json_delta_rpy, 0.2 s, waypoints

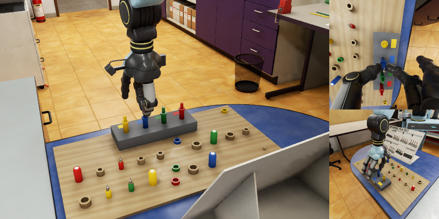R 721 -300 116, 6 -4 -100, 79 -61 7, 7, tips 0 -17 175, 30 94 176, 0 13 177, -30 95 176. Camera 254 378 566, 44 -75 -49, -87 -49 -3

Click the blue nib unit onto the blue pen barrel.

{"arm": {"position": {"x": 0.1, "y": -0.1, "z": -2.2}, "grip": 0.00, "thumb": {"thumb_x": 0.0, "thumb_y": 13.1, "thumb_z": -5.4}, "index": {"index_x": 0.0, "index_y": -0.1, "index_z": 0.0}, "middle": {"middle_x": 0.0, "middle_y": -22.5, "middle_z": -10.5}, "ring": {"ring_x": 0.0, "ring_y": -0.4, "ring_z": 0.2}}}
